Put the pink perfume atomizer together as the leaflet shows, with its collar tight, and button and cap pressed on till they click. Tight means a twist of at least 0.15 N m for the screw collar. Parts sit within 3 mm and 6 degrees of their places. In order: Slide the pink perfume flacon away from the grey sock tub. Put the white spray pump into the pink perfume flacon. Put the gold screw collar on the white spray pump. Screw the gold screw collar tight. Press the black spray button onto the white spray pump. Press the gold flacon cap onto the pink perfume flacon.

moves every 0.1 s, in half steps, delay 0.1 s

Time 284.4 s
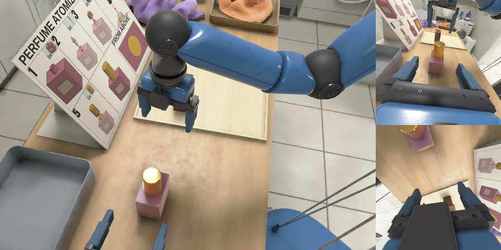C554 R496644357500600500407500538094e572611362 L484649301524524594597500476094e547614256

done
